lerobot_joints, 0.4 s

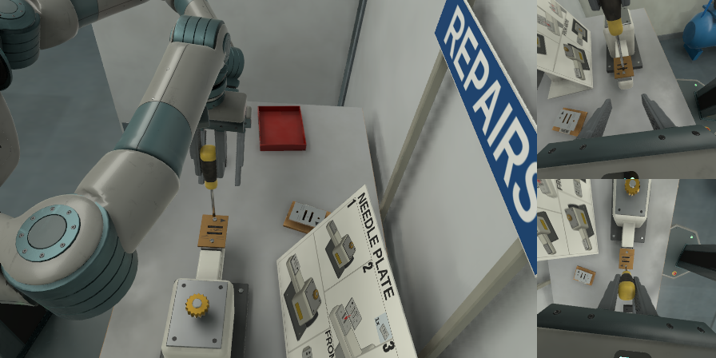R joints 98 -4 -83 90 -82 97 -5, 497 161 273, 0 0 -100, -99 -17 1, 29. L joints 68 78 -82 126 103 -46 -39, 475 257 129, 16 -65 -74, -97 -24 0, 70. Torso joints 668. Base. Camera 724 -343 870, -15 64 -75, 96 27 4
{"right_j1.pos": 98.4, "right_j2.pos": -4.2, "right_j3.pos": -82.7, "right_j4.pos": 89.7, "right_j5.pos": -81.5, "right_j6.pos": 96.8, "right_j7.pos": -4.8, "right_grip.pos": 23, "left_j1.pos": 67.8, "left_j2.pos": 77.5, "left_j3.pos": -82.3, "left_j4.pos": 125.6, "left_j5.pos": 103.1, "left_j6.pos": -45.5, "left_j7.pos": -39.3, "left_grip.pos": 54, "t1.pos": 668.4, "forward.pos": 0.0, "left.pos": 0.0, "turn_left.pos": 0.0}

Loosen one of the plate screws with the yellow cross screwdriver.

{"right_j1.pos": 100.2, "right_j2.pos": -3.6, "right_j3.pos": -84.8, "right_j4.pos": 90.6, "right_j5.pos": -80.0, "right_j6.pos": 94.1, "right_j7.pos": 40.4, "right_grip.pos": 0, "left_j1.pos": 67.8, "left_j2.pos": 77.5, "left_j3.pos": -82.3, "left_j4.pos": 125.6, "left_j5.pos": 103.1, "left_j6.pos": -45.5, "left_j7.pos": -39.3, "left_grip.pos": 54, "t1.pos": 668.4, "forward.pos": 0.1, "left.pos": 0.0, "turn_left.pos": 0.0}
